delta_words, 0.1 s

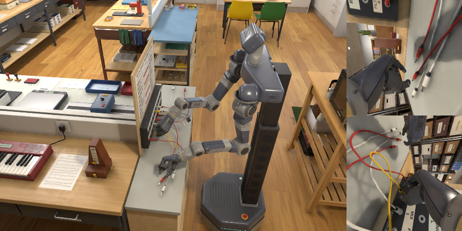R -100 1117 1267, -65 75 12, -18 0 -98, 3, tips 12 34 124, 16 57 125, 6 45 63, -10 43 56, -22 42 51. L -61 1173 998, -43 70 -57, 86 12 -50, 13, tips 15 -27 124, 15 -67 125, 6 -44 74, -10 -40 66, -21 -39 60. Base. Camera 1222, 0 61 79, 100 1 0

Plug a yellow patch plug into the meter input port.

R left 5 down 1 away 1 close 2t501508498i501493498m500500500r500499500l500500500 L right 0 close 1t501500500i499500500m500500500r500500500l500500500
